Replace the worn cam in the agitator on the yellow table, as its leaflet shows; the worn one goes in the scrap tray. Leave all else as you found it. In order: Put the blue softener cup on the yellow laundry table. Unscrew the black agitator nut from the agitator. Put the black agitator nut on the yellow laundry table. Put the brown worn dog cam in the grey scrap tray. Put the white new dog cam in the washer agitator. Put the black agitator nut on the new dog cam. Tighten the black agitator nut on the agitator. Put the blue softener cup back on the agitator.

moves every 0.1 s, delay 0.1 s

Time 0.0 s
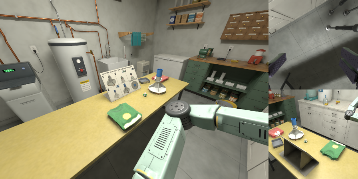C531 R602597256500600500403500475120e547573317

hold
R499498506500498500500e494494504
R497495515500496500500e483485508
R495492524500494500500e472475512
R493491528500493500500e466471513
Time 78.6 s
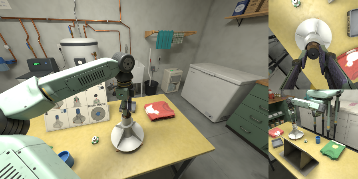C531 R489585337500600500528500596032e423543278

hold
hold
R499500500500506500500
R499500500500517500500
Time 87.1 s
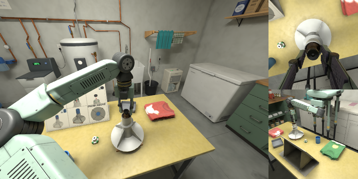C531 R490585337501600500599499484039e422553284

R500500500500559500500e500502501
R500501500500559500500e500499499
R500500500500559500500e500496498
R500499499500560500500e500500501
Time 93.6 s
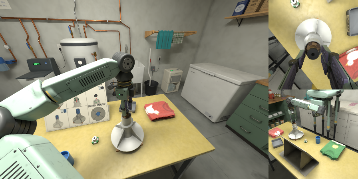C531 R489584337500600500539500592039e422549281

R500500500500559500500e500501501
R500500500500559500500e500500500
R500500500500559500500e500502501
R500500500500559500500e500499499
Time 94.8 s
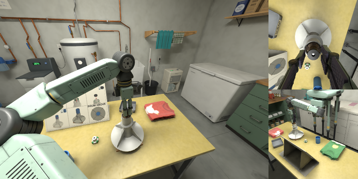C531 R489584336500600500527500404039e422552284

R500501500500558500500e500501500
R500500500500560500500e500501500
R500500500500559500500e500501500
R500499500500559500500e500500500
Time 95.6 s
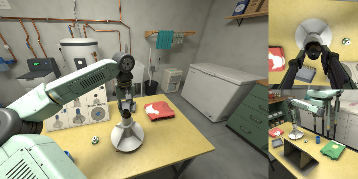C531 R489584336500600500402500483039e422552284

R500500499500534500500e500503502
R500500500500520500500
hold
R500500500
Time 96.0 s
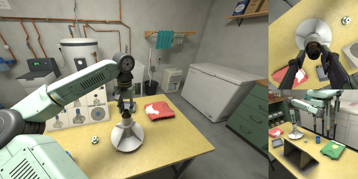C531 R489585336500600500406500534040e421554285

hold
R500500500500499500485
hold
hold
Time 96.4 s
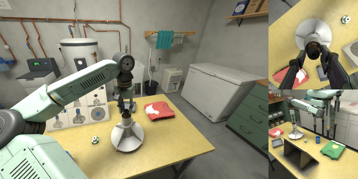C531 R489585336500600500406500534033e421554285

hold
hold
R500500500500500500495
R500500500500499500500
R500500500500489500500
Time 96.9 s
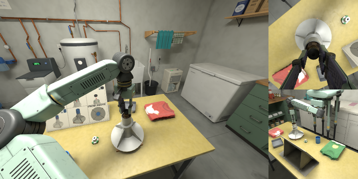C531 R489585337500600500406500534028e421554285

R501500500500476500500e502485491
R501500500500460500500
R501500500500448500500
R501500500500443500500e504482489
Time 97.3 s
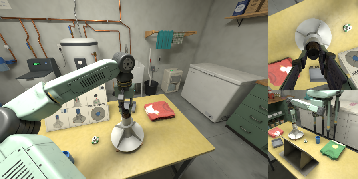C531 R489585336500600500400500503028e422549282

R501500499500441500500e502493496
R501500499500441500500e501495497
R501500499500440499500e501497498
R501500500500441499500e500500499
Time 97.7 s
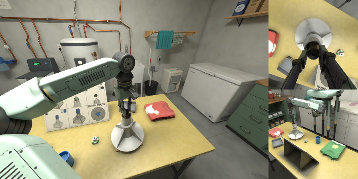C531 R489584336499600500429499429028e423544278

R501500500500441499500e500501500
R501500500500441500500e500500500
R502500500500442500500e499502502
R502500500500441499500e499504502
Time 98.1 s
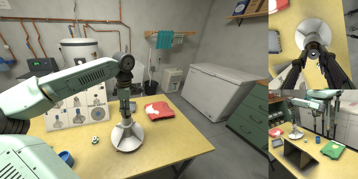C531 R489584336500600500504500400028e423543278

R502500500501441499500e499502500
R502500500501440500500e500500500
R502500501500442500500e499502502
R502500501500441500500e499503502
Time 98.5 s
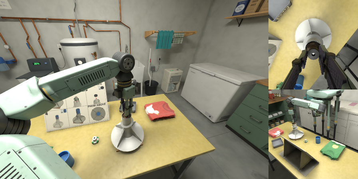C531 R489584336500600500577500436028e423543278

R501500501501442500500e499501500
R501500501501441500500e500500499
R502500501501440500500e500499499
R501500501501441500500e501498499
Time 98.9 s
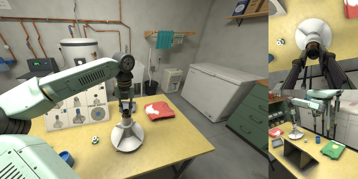C531 R489584336500600500599500514028e423544278

R501500501501441500500e500498499
R501500501500441500500e500501501
R501500501500443500500e500502502
R500500501500451500500e500503502
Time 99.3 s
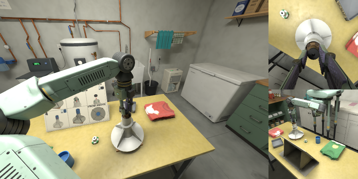C531 R489584337500600500557500582028e423543278

R500500501501464500500
R500500501501481500500
R500500501500493500500
hold
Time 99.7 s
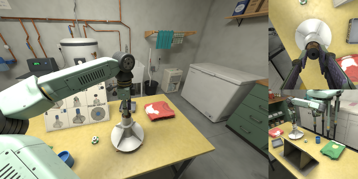C531 R489584337500600500509500600028e424542277

hold
R500500501501500500515
R500500501501500500511
hold
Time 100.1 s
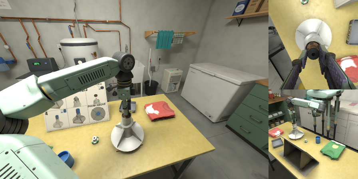C531 R489584337500600500507500600029e424542277

hold
R500500499500507500500
R500500499500518500500
R500500500500532500500e496519513
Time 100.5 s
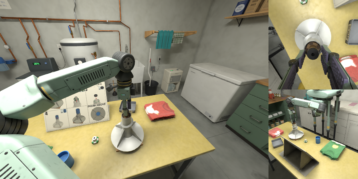C531 R489584337500600500510500599039e423542277

R500500501500546500500
R500501501500555500500e497523516
R500501500500559500500e499514511
R500500499500559501500e500504504
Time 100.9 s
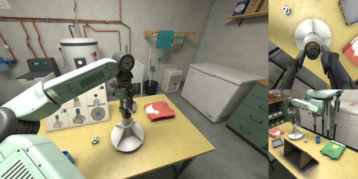C531 R489584337500600501564499577039e422551283

R500500499500558501500e500499500
R500500499500558500500e500499499
R500501500500558500500e500498498
R499501500500558500500e500501500
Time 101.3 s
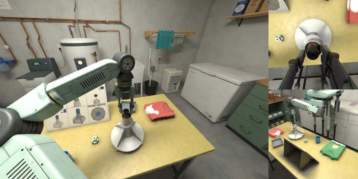C531 R490584336500600500600500504039e422552284

R499500500500559500500e500502501
R500500500500559500500e500500500
R500500500500559500500e501496498
R500500500500559500500e500501502
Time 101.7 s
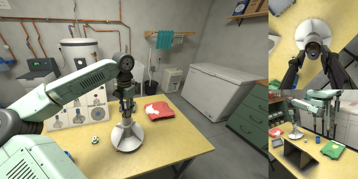C531 R489584336500600500571500430039e422552284

R500500500500558500500e500502502
R501500500500559500500e501498500
R501500500500560500500e501501501
R500499500500559500500e500502502
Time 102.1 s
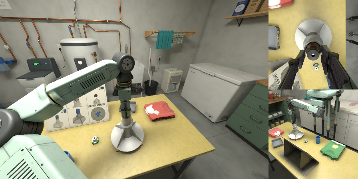C531 R489585336500600500496500400039e422552284

R500500501500558500500e500499500
R500500500500558500500e501496498
R500500500500559500500e500500500
R500500500500558500500e500501500
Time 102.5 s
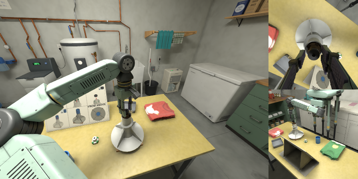C531 R489585336500600500423500437039e422552284

R500500500500559500500e500500500
R500500499500552500500e500499499
R500500500500542500500
R500500500500527500500
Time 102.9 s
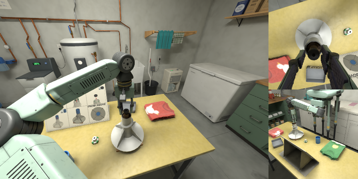C531 R489584336500600500401500510039e421552284

R500500500500513500500
R500500500
hold
hold
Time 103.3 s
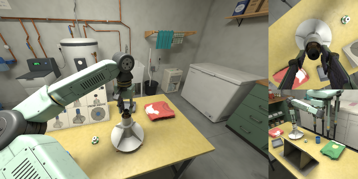C531 R489585336500600500406500535039e421555285

R500500500500500500485
hold
hold
hold
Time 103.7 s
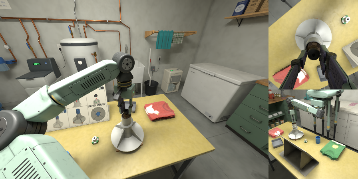C531 R489585336500600500406500535029e421555286

hold
hold
R500500500500493500495
R500500500500482500500e501488492
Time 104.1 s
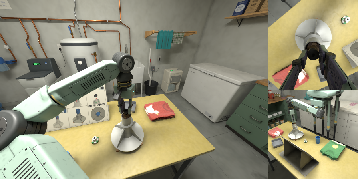C531 R489585336500600500406500534028e421555285

R500500500500468500500
R500500500500454500500
R500500500500445500500
R500500500500441500500e504482488
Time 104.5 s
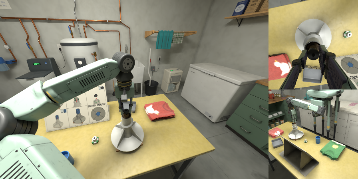C531 R489584336500600500401500484028e422549281

R500500500500442500500e501495497
R500500500500441500500e499501501
R500500500500441500500e500498498
R500500500500441500500e500498498
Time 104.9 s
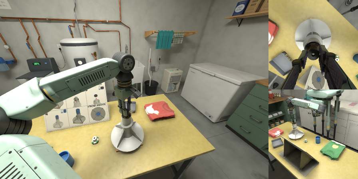C531 R489585336500600499446499416028e423544278

R500500500500442500500e500499498
R500500500500442500500e500499499
R500500500500442500500e500500500
R500500500500440500500e499503501
